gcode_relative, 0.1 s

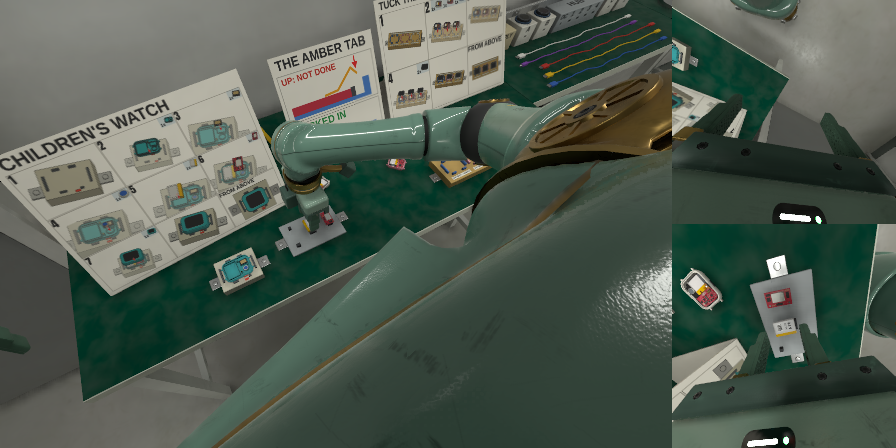R 392 -274 48, 0 0 -100, -95 30 0, 43. L 411 221 237, 0 0 -100, 0 100 0, 110. Base. Camera 91 -49 628, 36 -37 -86, -72 -70 0

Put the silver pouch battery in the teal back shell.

G4 P0
